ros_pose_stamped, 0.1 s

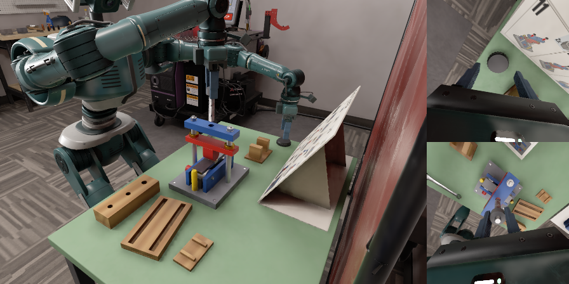R 456 3 294, 0 0 -100, 74 -67 0, 29. L 565 365 55, 0 -1 -100, 42 -91 1, 75. Base. Camera 827 -572 522, -47 74 -49, 84 54 1
right_pose: {position: {x: 0.4561, y: 0.0026, z: 0.2942}, orientation: {x: -0.914, y: -0.405, z: -0.001, w: 0.002}}
right_gripper: {position: 0.0289}
left_pose: {position: {x: 0.5655, y: 0.3647, z: 0.0552}, orientation: {x: 0.977, y: 0.214, z: 0.000, w: 0.003}}
left_gripper: {position: 0.0747}
base: {forward: 0.0000, left: 0.0000, turn_left: 0.000}

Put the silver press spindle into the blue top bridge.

right_pose: {position: {x: 0.4561, y: 0.0026, z: 0.2932}, orientation: {x: -0.914, y: -0.405, z: -0.001, w: 0.002}}
right_gripper: {position: 0.0005}
left_pose: {position: {x: 0.5654, y: 0.3647, z: 0.0553}, orientation: {x: 0.977, y: 0.214, z: 0.000, w: 0.003}}
base: {forward: 0.0001, left: 0.0000, turn_left: 0.000}
